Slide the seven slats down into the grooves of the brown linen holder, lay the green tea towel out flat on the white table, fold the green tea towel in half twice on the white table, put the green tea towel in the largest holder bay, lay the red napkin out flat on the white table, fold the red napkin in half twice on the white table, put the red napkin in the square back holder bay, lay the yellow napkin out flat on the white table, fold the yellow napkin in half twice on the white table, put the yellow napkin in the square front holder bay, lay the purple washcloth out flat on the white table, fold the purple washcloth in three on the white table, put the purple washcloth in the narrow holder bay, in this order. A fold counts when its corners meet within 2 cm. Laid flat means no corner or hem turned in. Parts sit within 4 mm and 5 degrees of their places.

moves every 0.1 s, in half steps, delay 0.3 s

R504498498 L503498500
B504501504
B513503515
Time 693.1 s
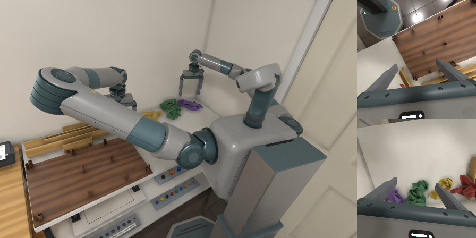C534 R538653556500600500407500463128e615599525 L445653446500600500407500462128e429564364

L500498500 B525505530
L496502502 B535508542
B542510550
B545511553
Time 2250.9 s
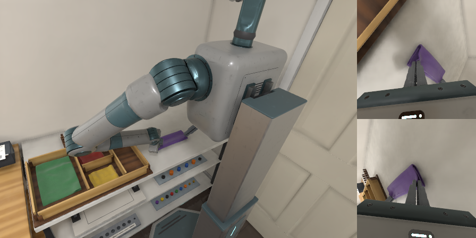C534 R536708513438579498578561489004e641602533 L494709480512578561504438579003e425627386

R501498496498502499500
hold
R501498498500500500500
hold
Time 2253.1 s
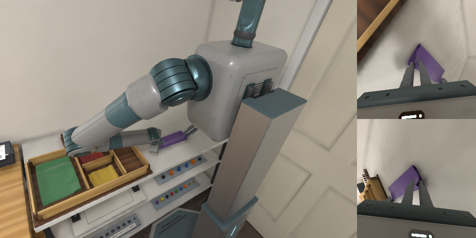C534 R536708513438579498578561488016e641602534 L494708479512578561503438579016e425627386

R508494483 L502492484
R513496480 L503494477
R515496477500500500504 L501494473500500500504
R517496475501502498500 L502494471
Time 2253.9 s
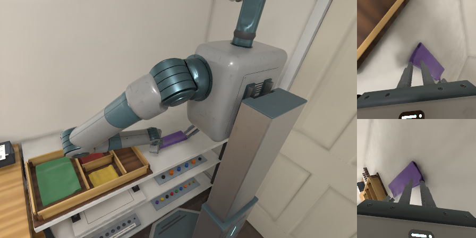C534 R537706509438579498578561488025e643602532 L495706476512579561504439579025e424627383

R515482477520518477500 L517482475486488515500
R517480478522520474500 L520482477485488516500
R517480478522518474500 L517484478485488516500
R515482481519514479500 L516484482487490513500
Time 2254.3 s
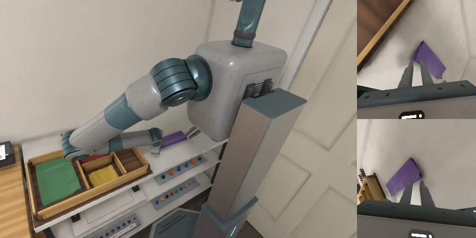C534 R540705506443582505581557488022e644603531 L496705471508581559503441581022e425628382

R511486486514512485500 L511488486493494510500
L506492492495496506500
R504496495504504495500
hold
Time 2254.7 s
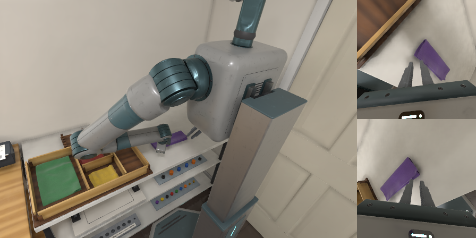C534 R543702502456587521587547485022e638609530 L499702468497585552503448586022e430632388

R500498497
hold
hold
R497498500497502500503 L497500500497498498505e496492509
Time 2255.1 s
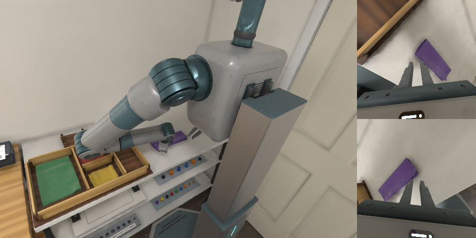C534 R544701502460588525588544484022e636612530 L500701467494586550503450587022e432633390

R496498505491504498495 L492500507494494495507e495490516
R493498512483510499500 L485502513488488493500e495488526
R490498520476514499493 L477504520482482491506
R488498526471516498500 L473504525478478489500
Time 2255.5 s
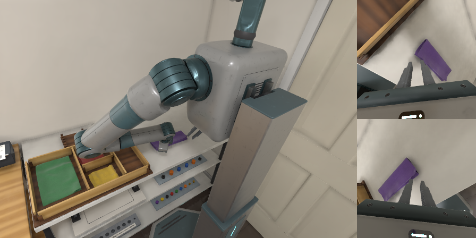C534 R544701502461589525588544483025e635612530 L500701468494587549502451587029e432633390

R487498527467518497496 L472504527477474487505
R485498526467518497500 L472504527474474488500
R485496523467518497500 L472504527474474488504
R484496521471516495500 L473506525476476489500
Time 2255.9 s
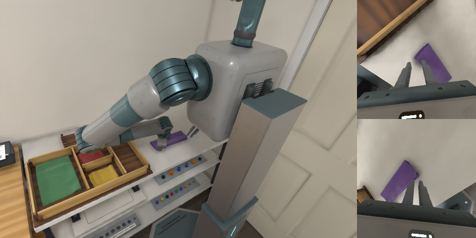C534 R542701505463592515587540471010e635608533 L496702471494592539490460591040e431631395

R484496518472514494500 L473506525479478491504
R485498516476514492500 L475508523479478494500
R485500513479512491503 L475508523479480494503
R484500511479512491503 L475508523479480494500
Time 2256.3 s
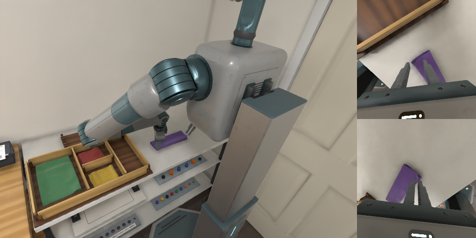C534 R540701510466594501584531455010e634602536 L491704476496597525474475593048e431629401

R484500511479512491494 L473510522481480495504
R486502512479512491500 L476510522481480495500
R486500512482510491500 L478508519482482497500
R488500509485508493500 L482504517485484496500
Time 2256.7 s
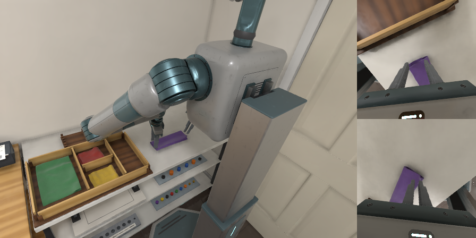C534 R537702512471595491582520446004e630599539 L486705480497599512462488592055e432628408

R489498504491506496500 L489502512490488497500
R494498501494504498500
L496500502498498499504
L498498499500500500500
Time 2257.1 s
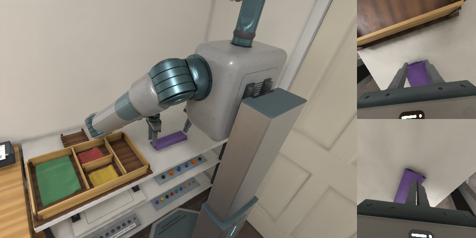C534 R535702515475595483579510439004e626598541 L483707484499600502452498588055e435627413

L498498499500500500497
L500498497
hold
hold
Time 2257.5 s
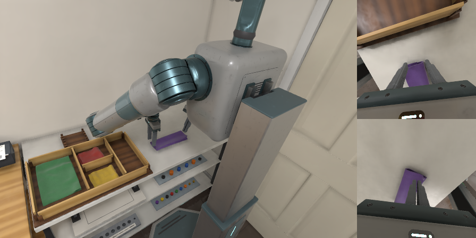C534 R534702515475595481578508438004e625597542 L482707484500600500451500587059e435627415

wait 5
L498500496
L498502496
L500506497
L500508497
L501510498
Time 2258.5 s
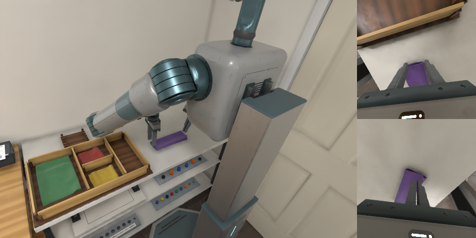C534 R534702515475595481578508438004e625597542 L482707484500600500451500587056e435627415

L500512497502500501500
L502512497
L501512496
L500510497
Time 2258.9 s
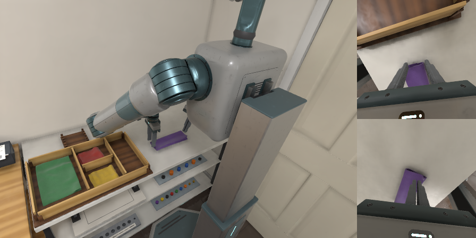C534 R534702515475595481578508438004e625597542 L482709484500600500451500587056e435627414

L498510496
L500510497
L500510497
L500508497
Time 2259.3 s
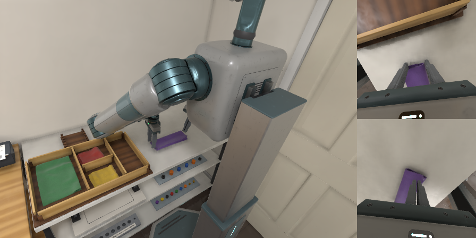C534 R534702515475595481578509438004e625597542 L482711484499600501451499587056e436628414

hold
hold
hold
L500500497500500500503
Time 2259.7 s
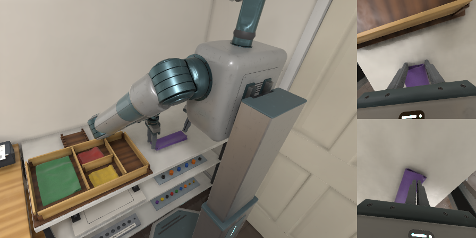C534 R534702515475595481578508438004e625597542 L482713484499600500451499587056e437629414

hold
L498498499500500500493
hold
L497498500
hold
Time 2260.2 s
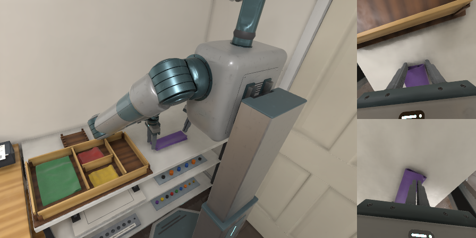C534 R534702515475595481578508438004e625597542 L482713484499600500451499587059e437629414

L500498500500500500497
L500498500
L500498500500500500497
hold
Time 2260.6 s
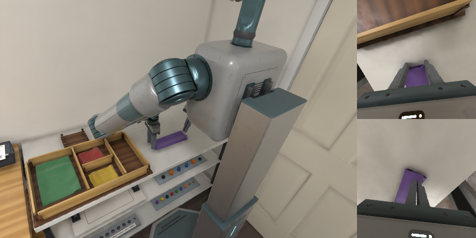C534 R534702515475595481578509438004e625597542 L482713484499600500451499587053e437629414

L498498499
hold
L498498499
hold
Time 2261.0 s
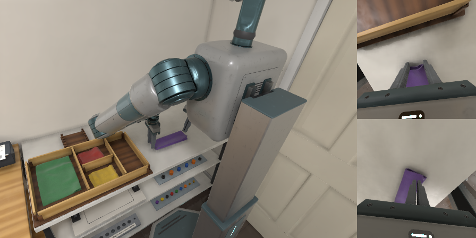C534 R534702515475595481578508438004e625597542 L482713485499600500451500587047e437628414

L498500499500500500504
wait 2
L500498497502500501497
hold
L500498497
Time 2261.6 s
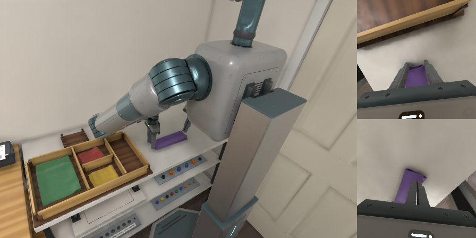C534 R534702515475595481578508438004e625597542 L482713485499600500451500587051e437628414

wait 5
L500496497500500497500
hold
L498496499
L498496499
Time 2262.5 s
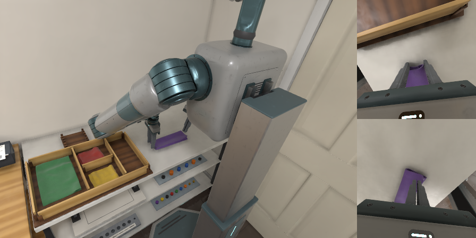C534 R534702515475595481578508438004e625597542 L482713485499600501451499587048e437628414

hold
hold
L501496498
hold
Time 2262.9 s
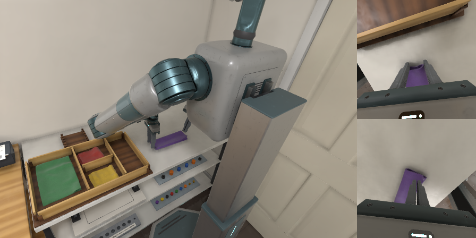C534 R534702515475595481578508438004e625597542 L482713485500600500451500587048e437628414

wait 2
L498498499
L498498499500500500497
L498498499500500500509
hold
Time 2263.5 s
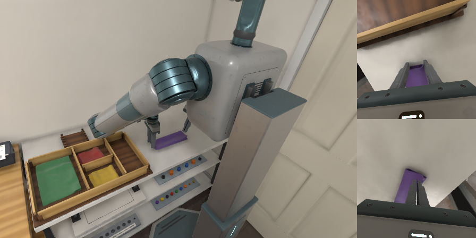C534 R534702515475595481578508438004e625597542 L482712485500600500451500587048e437628414

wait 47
L500498497502500501497
L498498499502500501496
hold
hold
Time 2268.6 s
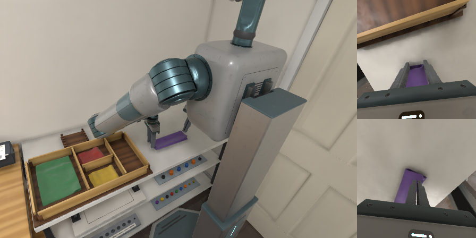C534 R534702515475595481578508438004e625597542 L482712485500600500451500587047e437628415

L498498499500500500497
hold
L497498500
hold
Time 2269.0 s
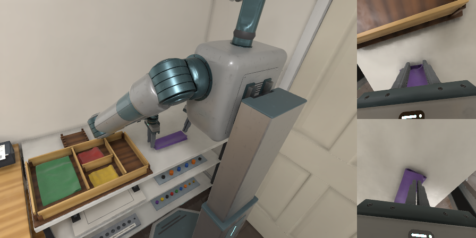C534 R534702515475595481578508438004e625597542 L481712485499600501451499587043e437628414

hold
hold
hold
hold
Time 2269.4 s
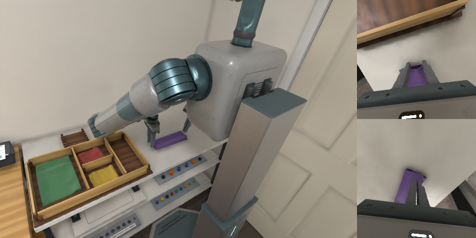C534 R534702515475595481578508438004e625597542 L481712486499600500451499587040e437628415

R501500496501498498500 L500496500
R502500494504496495505 L501492498500500500504
R503502492506492495500 L501486498
R505502494509490492508 L500482497
R506502492510488490500 L501480496
R504502491511488488505e466500509 L506480492500504500504
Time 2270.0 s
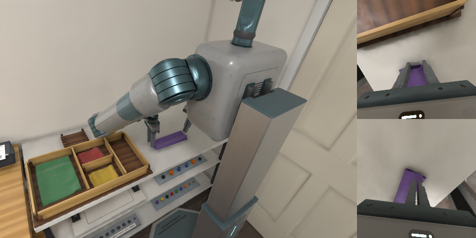C534 R534702515476595482579508439008e624598542 L481712486499600500451499587040e437628415

R504504491513486487500 L514482488500510500500
R507504490513486487505 L523484483500518500496
R507504490513486487500 L531488479501524498500
R507502490511486488505 L535490474501528498500
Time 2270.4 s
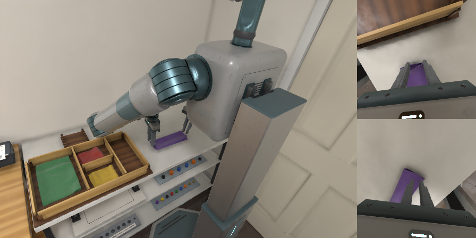C534 R535703514483597486584507445018e621598543 L482709485499600500452499588044e436627415

R506502492511486488500 L536492472500530500500
R506502492511488488504 L536492472500532500497
R506504492513488487500 L538492474500530500507
R506504492511488488500 L534494475500528500500
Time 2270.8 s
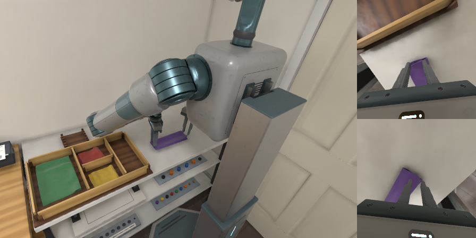C534 R537704512491599492588504453028e615599543 L487707482500600501464499593040e435627415

R503502492510490490500 L529494479500522500500
R504500495508492493500 L521496483500516500500
L511496488500510500500
R501498498501498498505
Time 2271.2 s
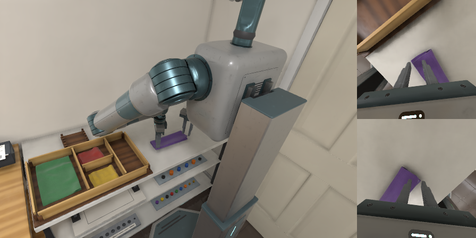C534 R537705512498600498591501460032e609600544 L493706478500600501481499598037e436626416

hold
hold
R500498497500500500497
hold
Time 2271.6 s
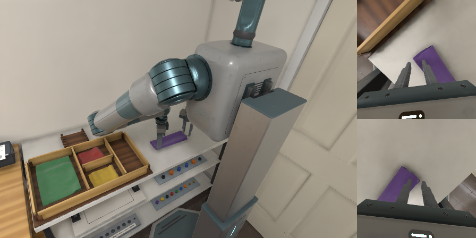C534 R538705511500600500593500462038e607600544 L495705477500600501487499599037e436626416

hold
hold
hold
R501500498 L501500498498500499500
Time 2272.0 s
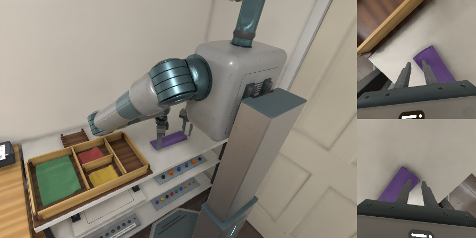C534 R538705511500600500593500462034e607600544 L495705477500600501487499599037e436626416

R501502498 L500502497497500500503
R501506498500500497500 L498506499496500499500
R501510498498500496503 L498508499493500500496
R501512498498500493500 L498510499491500498500
R501512498496500495495 L500510497491500498500
R500510497498500496500 L500512497491500498500
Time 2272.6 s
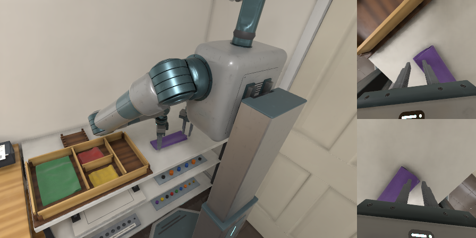C534 R538706511500600500593499462034e607601544 L494706477500600499487501599040e436626417

R500510497498500496500 L500512497491500498500
R501512498499500494500 L498512499490500500500
R501512498499500494500 L497510498492500501503
R501512498498500496500 L498510499493500500500
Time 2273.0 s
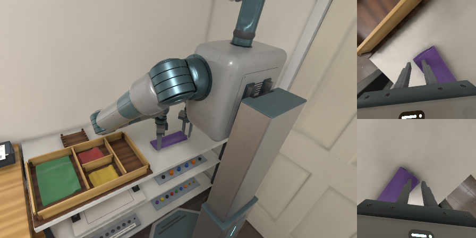C534 R538708511503600498592496462033e605602543 L494708477501600493487507599036e438627418

R500510497498502496496 L498510499493500500494
R498506499
R497504498500500497497 L499504502496500499489
R496502499 L499502502
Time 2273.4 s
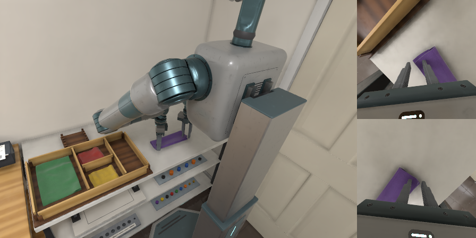C534 R538710512506600497592493462033e603603543 L494711477501599488487512598039e439627421

R496500499500500500496 L498502503500500500496
R494498501500500500500 L498500503
R497498500500500500497 L499500504500500500496
R496500499 L499500504
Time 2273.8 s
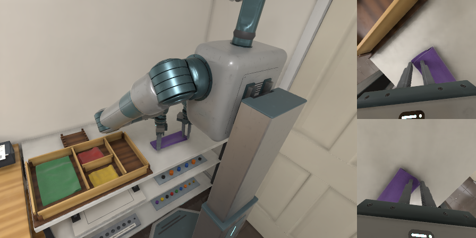C534 R538711512508600496592491462021e601603543 L494711477502599486487514598023e440627422

R496500499 L499500504
hold
L500500500
hold
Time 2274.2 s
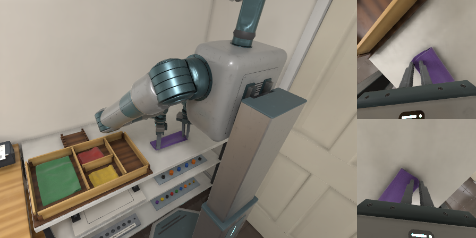C534 R537711512508600496592491462018e601603543 L494711478502599486487514598018e441627423

R498498499500500500497 L501500498502500501497
hold
L501500498
L501500498500500500500
hold
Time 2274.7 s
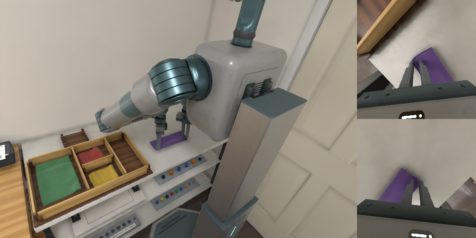C534 R536711512508600496592491462015e600603543 L494711479502599486487514598015e441627423

hold
L498500499
R498500499500500500497 L498500499500500500496
R497498500 L500500500
R494498501500500500497 L499498502500500500497
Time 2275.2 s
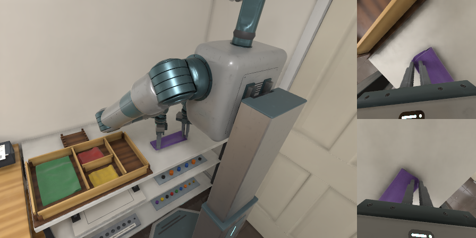C534 R536711512508600496592491462015e600603543 L494712479501599486487514598015e441627423

R493498502 L499498502
R493498502503500500497 L499498502500500500497
R494498501 L499500502
R496498499503500500504 L499500502500500500503e500494507
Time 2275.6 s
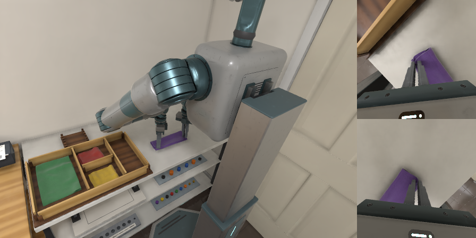C534 R536711512508600496592491462008e600603543 L494711479501599486487514598008e441627424

R498498499500500500500
R498498499
hold
R498498499500500500497 L501500498501500498497
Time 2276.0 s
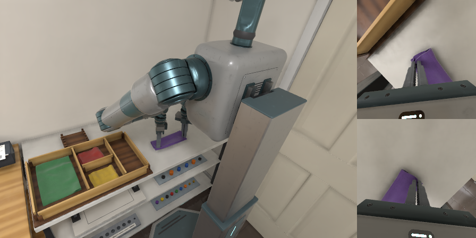C534 R535711513508600497592492462005e599603543 L494712480501599486487514598006e441626424

hold
R498500499500500500505
R500500497500500500504 L501498498
hold
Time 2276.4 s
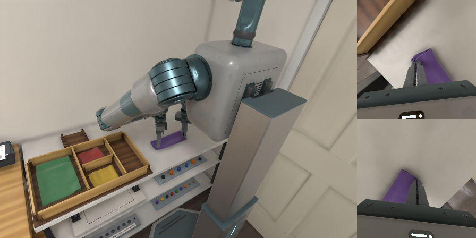C534 R535711513508600496592491462003e599603543 L493712480502599486487514598004e441626425

hold
R501498498500500500495
hold
hold
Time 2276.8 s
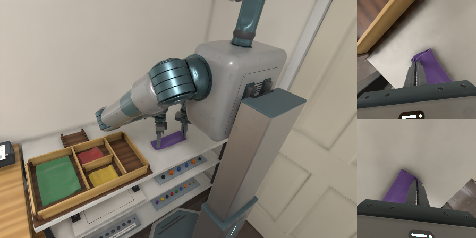C534 R535711513508600496592491462004e599603543 L494711480502599486487514598004e441626424

R500496497502502501500 L498498499502500501500
R498494499504502505500 L498494499506500502500
R500488500506504509500 L497488500512498501500
R499482502506504512500 L497484500517496501500
R499478502506506515500 L497480500522494501500
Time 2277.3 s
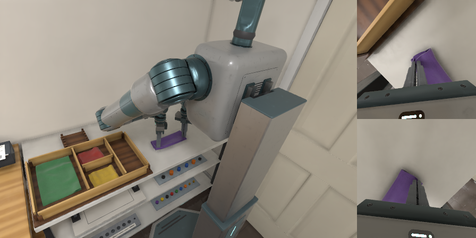C534 R535711513508600496592491462003e599603543 L494711480502599486487514598004e441626424

R499476502508506516500 L496478499523492503500
R497476500507506518500 L496476502523494503500
R499476502508506516500 L494478501520494503500
R499480502505506514500 L496480502518496503500
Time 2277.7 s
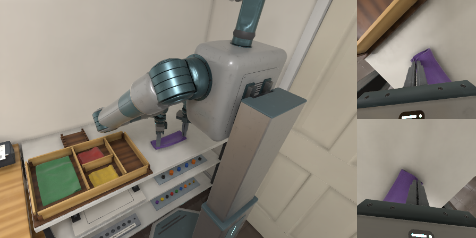C534 R534709514502600499591498459003e603603543 L493709481501600495485505599004e438626421

R500484500506504509500 L497486500513496503500
hold
hold
hold
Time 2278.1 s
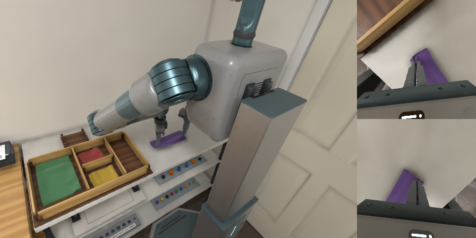C534 R534705514492600503590508456003e609602543 L492706481499600507481493598004e435626416

L500498497
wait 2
R498496499499502502500 L498496499
R497494500 L497494500500498500500
R496492505499504502500 L495490504501496498500
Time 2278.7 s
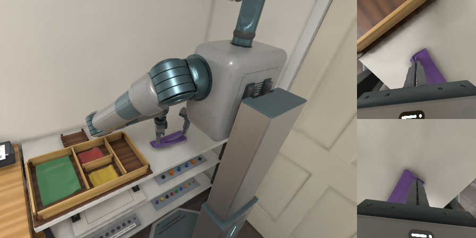C534 R534704514490599504589511456003e611602543 L492705482498599510480490598004e435626414

R495488506500504500500 L494486505501494498500
R495486506500506500500 L494482505503492500500
R492484507500506500500 L492482507502492501500
R492484507499506502500 L492482507502492501500
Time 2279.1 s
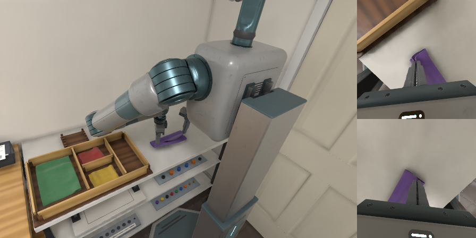C534 R534704515490599504588511454003e611601543 L492704482499599510479490597004e434626414

R494484508499506502500 L494484508500494500500
R496488505 L495486506
R498490503500504500500 L498490503500496500500
L497494500
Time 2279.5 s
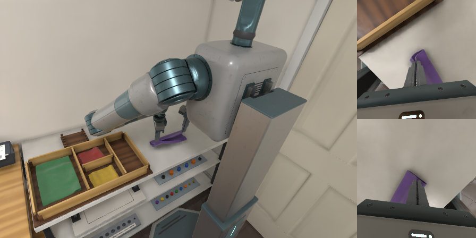C534 R533701516490599504587511451003e611600543 L490701484498599511475489596004e434625415

L498496499
hold
hold
R501500496 L501500496
